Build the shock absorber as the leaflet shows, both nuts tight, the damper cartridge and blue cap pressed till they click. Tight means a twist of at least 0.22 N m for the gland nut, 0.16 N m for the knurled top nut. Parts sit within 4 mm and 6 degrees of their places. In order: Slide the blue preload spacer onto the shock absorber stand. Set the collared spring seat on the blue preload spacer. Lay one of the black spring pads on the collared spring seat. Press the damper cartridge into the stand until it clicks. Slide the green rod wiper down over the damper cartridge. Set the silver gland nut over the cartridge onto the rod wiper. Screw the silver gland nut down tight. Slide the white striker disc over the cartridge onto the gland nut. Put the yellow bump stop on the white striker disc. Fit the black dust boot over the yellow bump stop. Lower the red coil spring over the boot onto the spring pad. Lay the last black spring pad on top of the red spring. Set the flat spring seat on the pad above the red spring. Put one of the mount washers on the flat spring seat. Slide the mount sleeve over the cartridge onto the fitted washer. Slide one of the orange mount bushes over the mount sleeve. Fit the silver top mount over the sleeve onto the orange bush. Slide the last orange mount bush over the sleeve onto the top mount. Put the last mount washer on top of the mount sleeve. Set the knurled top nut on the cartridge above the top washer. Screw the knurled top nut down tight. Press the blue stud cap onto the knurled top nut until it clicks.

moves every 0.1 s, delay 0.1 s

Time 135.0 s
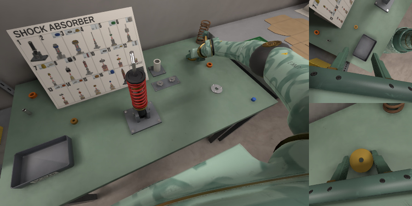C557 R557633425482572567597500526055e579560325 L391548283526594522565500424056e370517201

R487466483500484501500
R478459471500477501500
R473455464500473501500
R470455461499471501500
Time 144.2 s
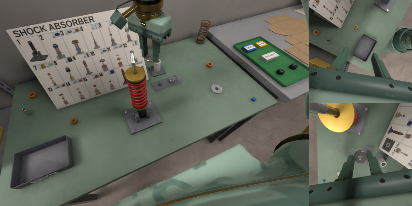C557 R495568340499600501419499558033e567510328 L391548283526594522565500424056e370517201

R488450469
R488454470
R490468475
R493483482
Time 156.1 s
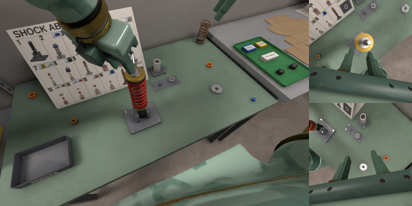C557 R553556377463593509524500597050e608520311 L479557312515594532590500457032e407502266

R523552526502521504500 L454494460
R522553526502521504500 L450496464
R522554525503520504506e504515498 L448497468
R523556525504521504500 L445497471
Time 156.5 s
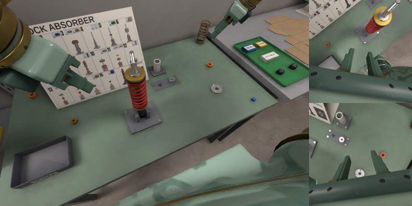C557 R563579389462590522552501585050e612529310 L459555296515593532590500457032e388502248

R523555525504521504500 L443498475
R522555524504521503500 L442499480
R522555523504521502500 L440499484
R521555522505520502500 L439498489
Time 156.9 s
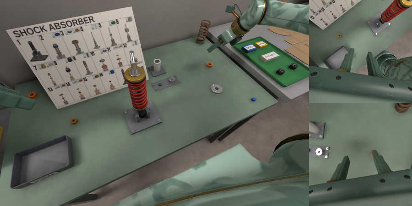C557 R572603400467587537576501565056e611536311 L434554286515594532590500457032e373510222

R519552520505519502500 L439497493e493516458
R514542514504515502500 L439497499e497511468
R509531508503511501500 L439496503
R505515504502506500500 L441494507
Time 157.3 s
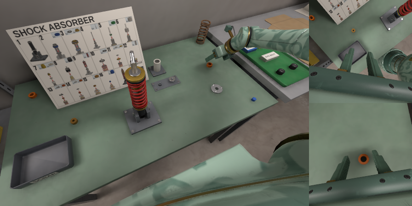C557 R580624407475584549589501545056e605546315 L407553284515594531590500457032e370518203

R501504501501502500500 L445492509
L457490509
L473489507500500501500
L487492504
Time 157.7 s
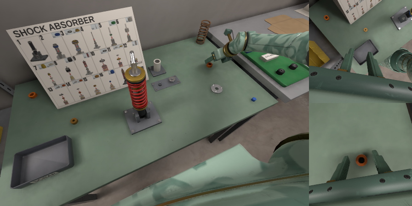C557 R580626408477583551591500542056e604548316 L385548287515594531590499457032e370519202

hold
hold
L500500500
R500501500500500500497
R499506500
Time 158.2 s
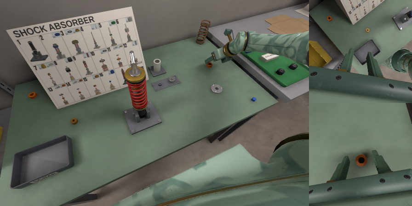C557 R580626408477583551591500542056e604548316 L384548288515594531590500457032e369519202

R499512499
R499514499500500500497
R500513499
R500508499500500500497
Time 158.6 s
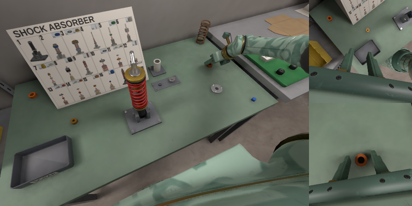C557 R580631408477583551591500542050e602551317 L384548288515594531590500457032e369518202

hold
R500500499501500500497
hold
R500499500500500500497
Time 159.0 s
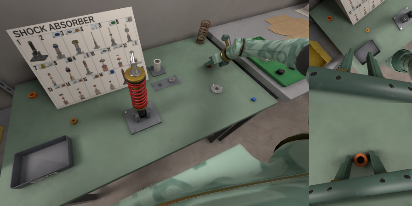C557 R580633407477583551591500542044e601552317 L384548288515594531590500457032e370518202

R500499500
R500499500500500500497
hold
R500500500500500500497
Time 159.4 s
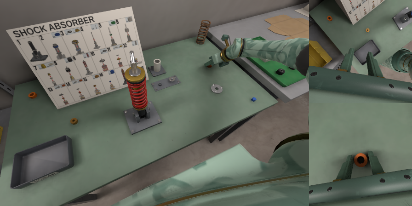C557 R580633407477583551591500542038e601552317 L384548288515594531590500457032e370518202

hold
R500499499500500500497
hold
R500499500500500500497
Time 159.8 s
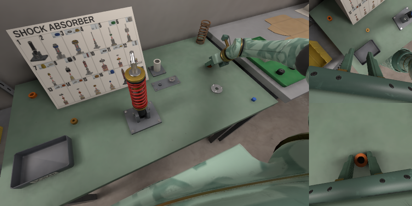C557 R580633407477583551591500542032e601552317 L384548288515594531590500457032e370518202

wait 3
R500500499500500500497
hold
hold
R498488497500497500500
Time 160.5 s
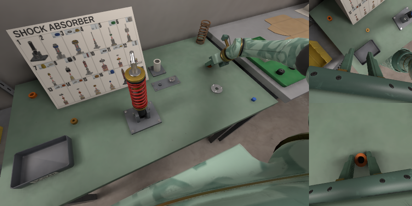C557 R580633407477583551591500542030e601552317 L384548288515594531590500457032e370518202

R493476494500492500500
R482464485500485500500
R470458475500479500500
R464456469500476501500
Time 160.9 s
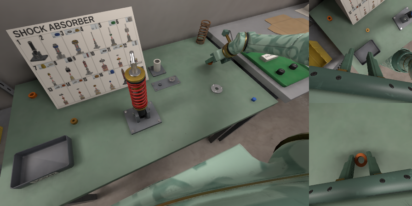C557 R576624404471583548585500553030e606547314 L384548288515594531590500457032e369518202

R461457467500474501500
R460458466499473501500e510484491
R459459464499473501500e506485495
R459459464499473500500
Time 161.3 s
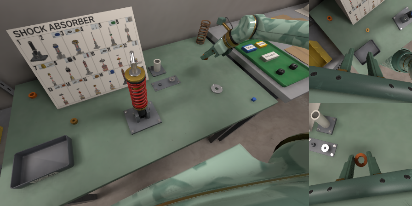C557 R559606390456583534560499580030e613539309 L384548288515594531590500457032e369518202

R460460463499473500500
R459460463499474501500
R459460463499474501500
R460461463499473500500
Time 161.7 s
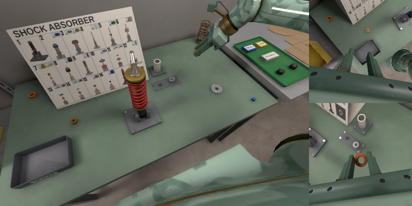C557 R542588374446583514525499597030e614534308 L384548288515594531590500457032e369518202

R460461462499473500500
R461462462499474501500
R460462462499474501500e479482516
R460462462499473500500
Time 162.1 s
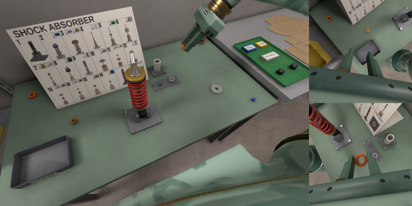C557 R522570356445583490481500598030e605527315 L384548288514594531590500457032e369518202

R461463463500473500500
R461464463500474501500
R462464462499475501500
R461465462499474500500
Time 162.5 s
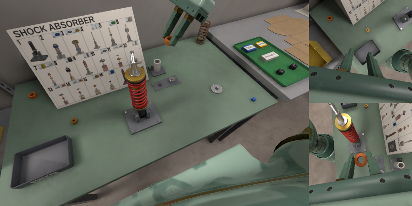C557 R507556342452583472449499586030e595521321 L384548288514594531590500457032e370518202

R464471465499476500500
R470481471499481500500
R480491480500487501500
R491497490500493501500
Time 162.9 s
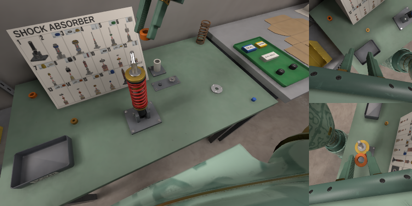C557 R492544327465583457422500563030e578513327 L384548288515594531590500457032e370518202

R498499497
hold
hold
R495500492e499497499
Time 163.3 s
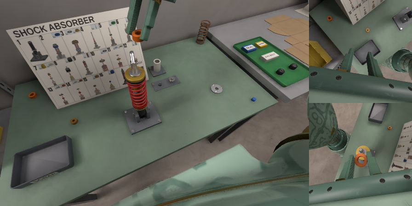C557 R489543325468583455418500558030e574513327 L384548288515594531590500457032e370518202

R490502486
R489505485
R491508488
R496509493
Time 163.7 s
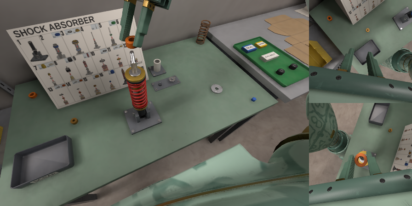C557 R485545319468583455418500558030e572512328 L384548288515594531590500457032e370518202

R499509498
R501514499
R501518499
R501518500
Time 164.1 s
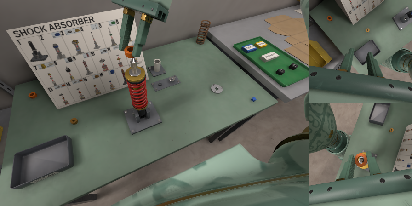C557 R484551318467583454419500558030e573516329 L384548288515594531590500457032e370518202

R500515500
R500516499
R500518499
R501518500
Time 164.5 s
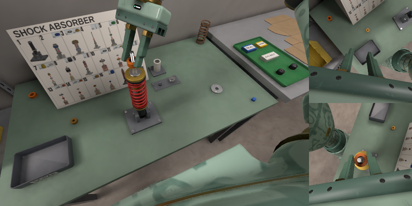C557 R484558318467583455419500558031e573519329 L384548288515594531590500457032e370518202

R501515500
R501508500
hold
hold
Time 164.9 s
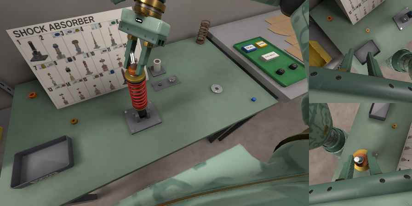C557 R485563318467583454419500558031e573522330 L384548288515594531590500457032e370519202

hold
hold
R500499499500500500517
hold
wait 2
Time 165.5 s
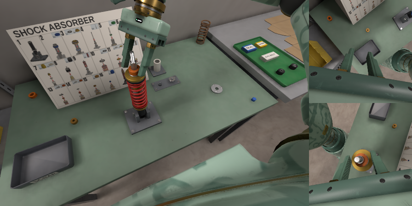C557 R485563318467583454419500558048e573522330 L384548288515594531590500457032e370518202

R502500501
R509499506501502499500
R520499513503505498500
R534508519505509496500
R546519523506511495500e539500486
